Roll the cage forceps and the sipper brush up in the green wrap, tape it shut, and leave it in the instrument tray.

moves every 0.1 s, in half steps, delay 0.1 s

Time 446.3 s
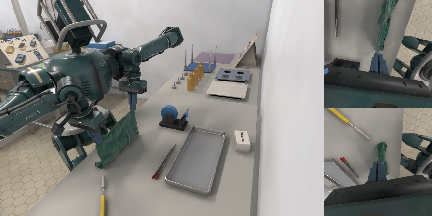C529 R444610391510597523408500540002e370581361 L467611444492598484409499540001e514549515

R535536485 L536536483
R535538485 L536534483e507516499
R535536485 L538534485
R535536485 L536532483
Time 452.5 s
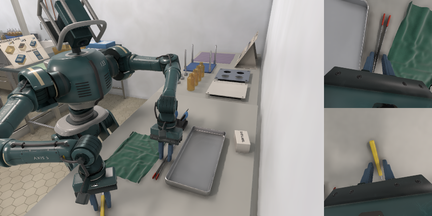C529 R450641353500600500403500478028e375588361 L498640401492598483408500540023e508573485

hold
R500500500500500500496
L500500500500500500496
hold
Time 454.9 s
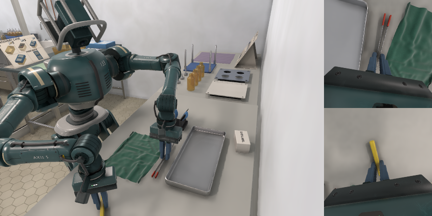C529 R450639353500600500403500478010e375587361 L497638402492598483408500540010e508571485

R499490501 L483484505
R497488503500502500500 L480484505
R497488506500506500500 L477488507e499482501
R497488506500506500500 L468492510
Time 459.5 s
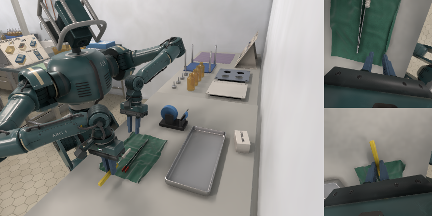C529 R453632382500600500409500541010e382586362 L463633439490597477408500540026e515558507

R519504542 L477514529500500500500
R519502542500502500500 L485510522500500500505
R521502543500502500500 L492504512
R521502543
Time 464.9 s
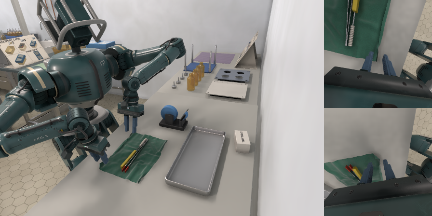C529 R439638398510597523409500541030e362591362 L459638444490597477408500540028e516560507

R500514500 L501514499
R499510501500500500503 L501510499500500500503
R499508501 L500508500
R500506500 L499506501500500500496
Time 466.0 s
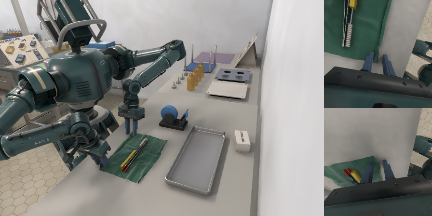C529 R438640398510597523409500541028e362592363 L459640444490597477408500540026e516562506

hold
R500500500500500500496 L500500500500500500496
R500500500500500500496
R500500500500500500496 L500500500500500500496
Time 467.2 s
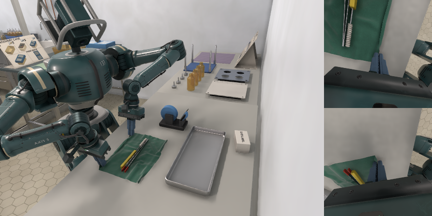C529 R439640398510597523409500541002e362592363 L459640444490597477408500540001e516562506

hold
hold
R499502501500500500506 L500500500500500500506
hold
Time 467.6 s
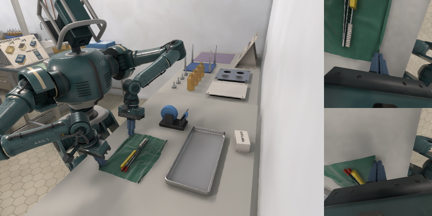C529 R439640399510597523409500541002e362592363 L459640444490597477408500540001e516562506

hold
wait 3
R501496499 L501496499
R506490497 L503492497
R506486497 L503488497
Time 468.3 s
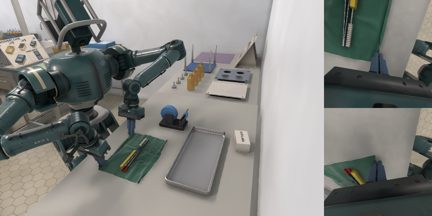C529 R439639398510597523409500541002e362592362 L460639444490597477408500540001e516561506

R506486497 L504486499
R509484498501500501500 L506482497500500503500
R513482496 L509480495501500504500
R514480495501500504500 L512480495
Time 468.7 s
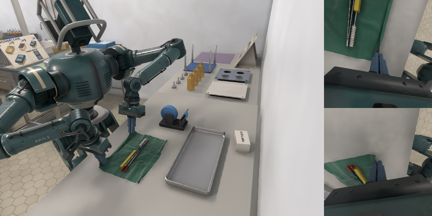C529 R441636398509597524409499541002e365591362 L461636443489597478409498540001e516560509

R516478494501500504500 L513480494503500503500
R519480491503500506500e530488497 L519480491503500506500
R522480488504500507500 L526480487502500509500
R526480487502500509500 L527480489504500510500e502498517
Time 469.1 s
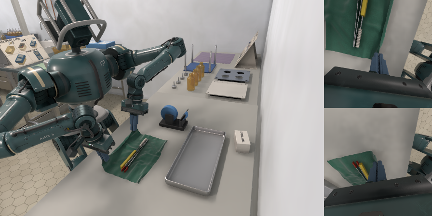C529 R444632396505597525409494540002e370589361 L465632442485597479409494540001e517560512

R529478487504500510500 L529480487505500509500
R532484485504500510500 L532484485505500509500
R536490483505500512500 L536492483505500512500
R539496483505500512500 L538496482505500514500
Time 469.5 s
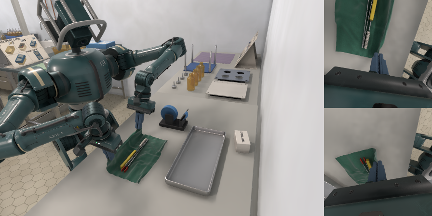C529 R451628393498596528409486540002e380589362 L471628439478596483409486540001e518561514

R541496482506500513500 L539500483506500513500
R538504482505500512500 L536504483505500512500
R535514482505500512500 L535512485505500512500
R535518485504500513500 L535518485505500512500
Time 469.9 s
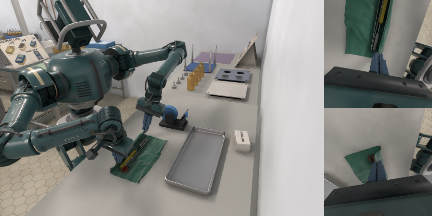C529 R459629389489594532411476539002e391589364 L479629435469594487411476539001e519566514

R535520485504500513500 L535520485505500512500
R529520487505500512500 L529520487505500512500
R523520490505500512500 L525518488506500513500
R520520492505500512500 L522518491506500513500
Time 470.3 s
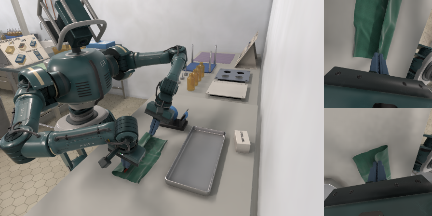C529 R465633387481591536414467538002e401590368 L485633432460591491414467538001e519571511

R519518494505500512500e536492516 L519518491505500512500
R510512496e524488508 L512512495
R504504499500500503500 L504504499500500503500
hold
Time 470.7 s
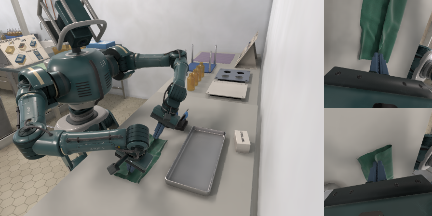C529 R467635386476589538416461537002e406589370 L488636431455589493416461538001e519574510

R500500500 L500500500
hold
hold
R504500499 L501500499
R506502497 L506502497
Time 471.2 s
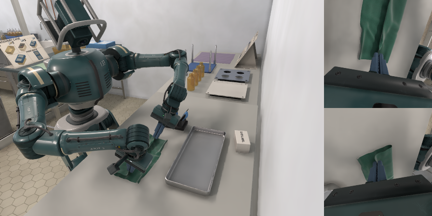C529 R467635386475589538416461537002e406589370 L488636431455589492416461538001e519574510

R506504497 L510504496
R506506497 L510504496
R507506496 L507504496
R506504497 L506504497
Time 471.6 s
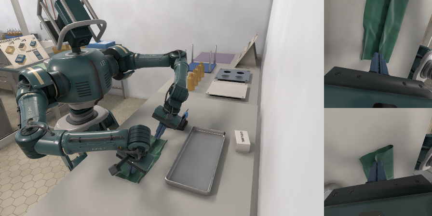C529 R469636385475589538416461537002e408589371 L490636431455589492416461538001e519575509

R504502499
L501502499
hold
hold
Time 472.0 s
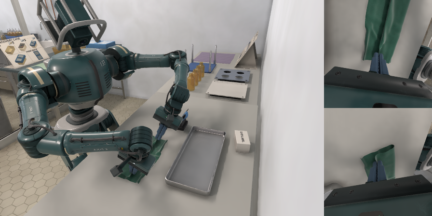C529 R470637385475589538416461537002e408589371 L490637430455589492416461538001e519575509

hold
R500500500500500500515 L500500500500500500515
R500500500500500500510 L500500500500500500510
hold
hold
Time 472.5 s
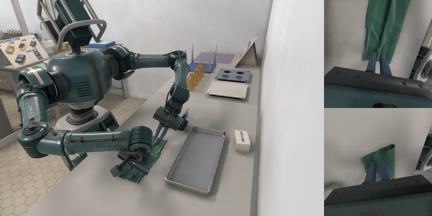C529 R470637385475589538416461537012e408589371 L490637430455589492416461538011e519575509

R500498500500500500507 L500498500501500499507
R499496501496500496500 L497496500500500494500
R497492503495500491514 L493492498498500489510
R496490504492498488500 L490490498498502486500
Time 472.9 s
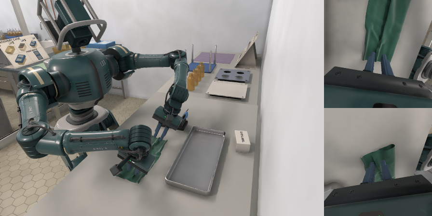C529 R469636385479591535414465538026e406589370 L489636430460591492414466538026e518574509

R495490507489498488505 L490490498498502486503
R489494512488498487500 L487494501498502483500
R485496513487500485505 L481496503498500480504
R481498515484500485500 L476498503500502479500
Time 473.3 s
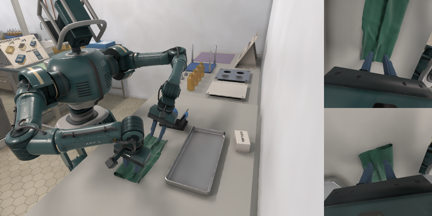C529 R467634387487595528411476539036e400588367 L487635430470595491411476539033e518569508

R481498515484500485505 L476500503500502479504e491466484
R481500515485498487500 L474500504498502477500
R482500513487498485505 L473498503498500477503
R482498516485498484500 L473498506500500476500
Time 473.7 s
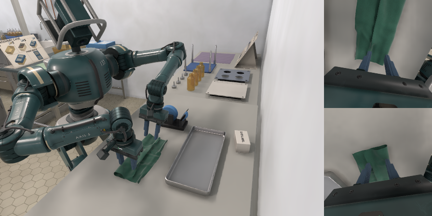C529 R464634390497599516409491541046e392587364 L481635431486599491409491540040e516562505

R484498515484500485500 L477498505500500479500
R488500511488500489500 L483500505499502484500
R493506507493500493500 L491504502499502490500
R496508504496500496500 L493508501500500492500
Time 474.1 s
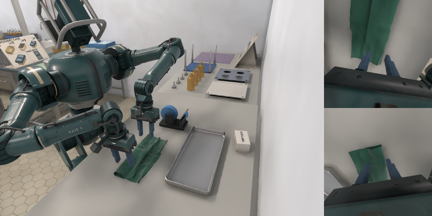C529 R461634393506600508409502541046e388587363 L478635432498600490409502541040e513558501

R494508503496500496500 L493508501
L496504501500500497500
hold
hold
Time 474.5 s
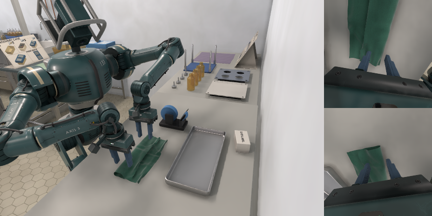C529 R460635393508600506409505541046e386588363 L477636432501600491409504541040e513558499

hold
R500506500 L500504500
R500512500 L501510499
R500514500 L501514499
R501512499 L500514500
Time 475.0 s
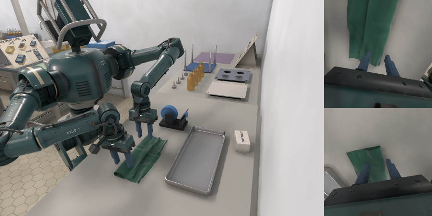C529 R460637393508600506409505541046e386588363 L477637432501600491409504541040e513559499

R500510500 L500512500
R500510500 L500508500
R500508500 L500506500
R500506500 L500506500
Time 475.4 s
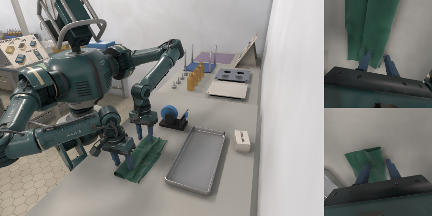C529 R460639393508600506409505541046e386589363 L477639432501600491409504541040e513560499

R501506501 L500506500
R501506501 L501504499
hold
hold
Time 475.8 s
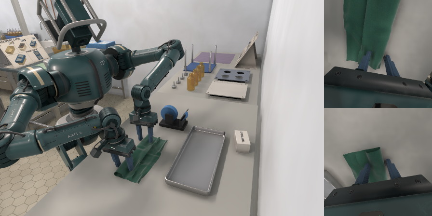C529 R460640393508600506409505541046e386590363 L477640432501600491409504541040e513560498

hold
R500500500500500500497 L500500500501500499497
L501502501
R500500500500500500497 L503502500500500500497
hold
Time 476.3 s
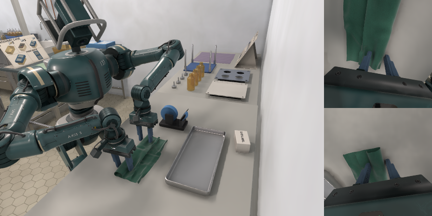C529 R460640393508600506409505541041e386590363 L477641432501600491409505541034e513560498

R500500500500500500497 L500500500500500500497
hold
L499500499500500500497
hold
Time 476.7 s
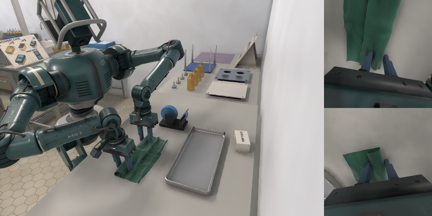C529 R460640393508600506409505541038e386590363 L477641432501600491409505541028e513560498

L500500500
hold
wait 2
R500500500500500500497 L500500500500500500497
R500500500500500500508 L500500500500500500508
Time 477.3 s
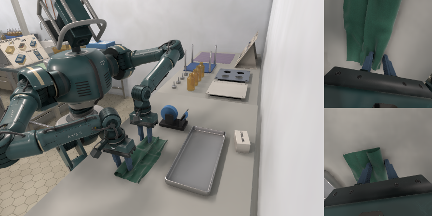C529 R460640393508600506409505541035e386590363 L477641432501600491409504541025e513560498

R500500500500500500497 L500500500500500500497
hold
R500500500500500500497 L500500500500500500497
hold
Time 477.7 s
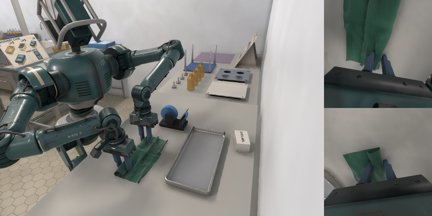C529 R460640393508600506409505541030e386590363 L477641432501600491409505541019e513560498

L500500500500500500497
hold
R500500500500500500497
R500500500500500500508
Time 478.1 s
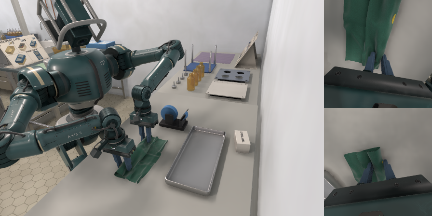C529 R460640393507600506409504541029e386590363 L477641432501600491409505540017e513560498

R500500500499500499508 L500500500500500500497
R501500499499500499508 L500500500
hold
hold
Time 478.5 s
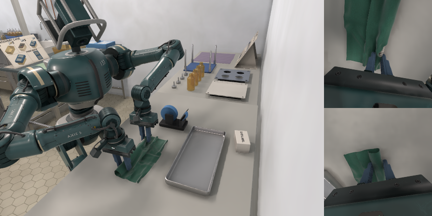C529 R460640393508600505409505540029e386590363 L477640432502600491409505540017e513560498

R500500500
hold
hold
L500500503500500500508
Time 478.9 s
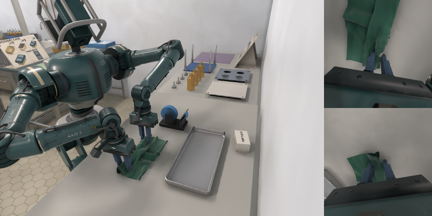C529 R461640393508599506409505540029e386590363 L477640431501600491409505540017e513560498

hold
R499500499500500503515 L501500501500500500515
R499500499500500503505 L501500501500500500505
R500500500500500500508
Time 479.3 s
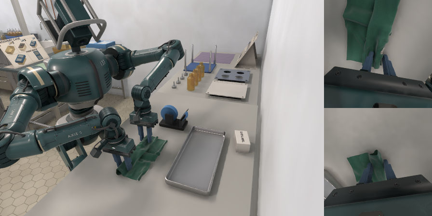C529 R460640393507600506409504540034e386590363 L477640432501600490409505540025e513560498

R500498500 L500498500500500500504
hold
R500498500
R501498499500500500506 L500500500500500500506
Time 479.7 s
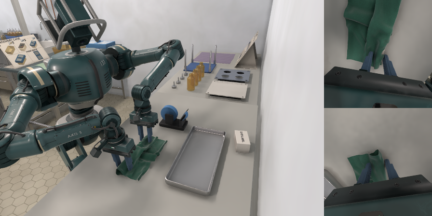C529 R460640393508600506409505540040e386590363 L477640432501600490409505540029e513560499

hold
R500498500
hold
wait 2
R499494499 L500492500
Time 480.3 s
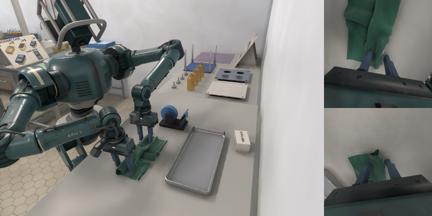C529 R460639393508600506409505540046e386589363 L477640432501600490409505540035e513560499

R497486500 L499484501
R499480501 L499480501
R499480501 L499480501
R500482500 L500480500
